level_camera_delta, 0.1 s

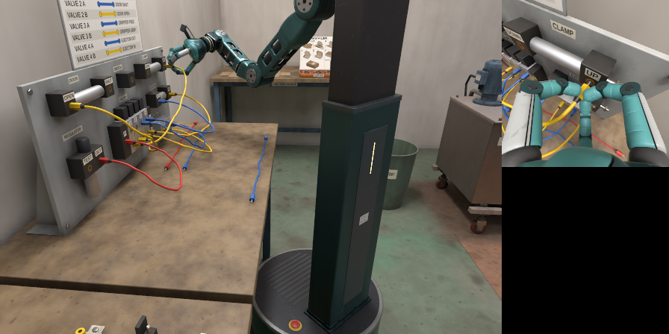R -317 191 1364, -84 45 -29, -14 34 93, 8, tips 0 -16 136, 5 3 130, -13 8 136. Base. Camera 1290, -1 42 91, 100 2 0

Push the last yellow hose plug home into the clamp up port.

R498499502500500500492t500506496i500500500m509492492 B500500500
